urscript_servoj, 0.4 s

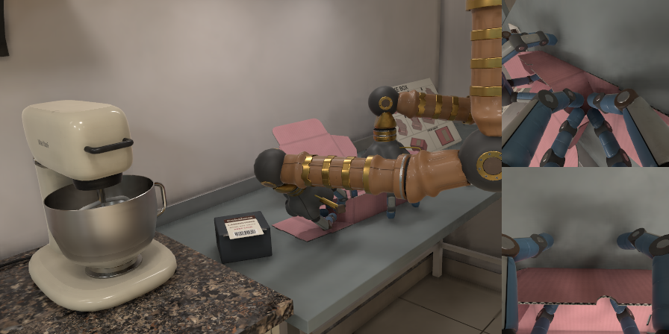R joints -82 -11 46 107 9 -101 -1, 425 -47 882, -3 1 -100, 77 63 -2, 129, tips 0 -75 179, 75 0 179, 1 74 179, -76 0 178. L joints 4 -10 13 98 54 -96 -65, 471 145 912, 11 -78 -62, -58 46 -68, 15, tips 0 18 179, 17 0 178, -1 -17 179, -17 0 179. Torso joints 605. Base. Camera -216 995 1351, 73 -63 -27, -67 -74 -8
servoj([-1.4332, -0.1861, 0.8035, 1.8662, 0.1586, -1.7543, -0.0203]) # right
rq_move(86) # right
set_thumb([0.000, -0.075, 0.179]) # right
set_index([0.075, 0.000, 0.179]) # right
set_middle([0.001, 0.074, 0.179]) # right
set_ring([-0.076, 0.000, 0.178]) # right
servoj([0.0612, -0.1672, 0.2232, 1.7181, 0.9367, -1.6764, -1.1409]) # left
rq_move(236) # left
set_thumb([0.000, 0.018, 0.179]) # left
set_index([0.017, 0.000, 0.178]) # left
set_middle([-0.001, -0.017, 0.179]) # left
set_ring([-0.017, 0.000, 0.179]) # left
set_torso([0.605])
set_base([0.000, 0.000, 0.0000])

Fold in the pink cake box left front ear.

servoj([-1.4281, -0.1678, 0.8238, 1.8338, 0.1737, -1.7679, -0.0557]) # right
rq_move(88) # right
set_middle([0.002, 0.073, 0.180]) # right
set_ring([-0.078, 0.002, 0.180]) # right
servoj([0.0067, -0.0425, 0.1737, 1.6167, 0.8864, -1.8258, -0.9722]) # left
rq_move(232) # left
set_index([0.017, 0.000, 0.179]) # left
set_middle([-0.001, -0.020, 0.180]) # left
set_ring([-0.018, 0.000, 0.179]) # left
set_base([0.000, 0.000, -0.0001])
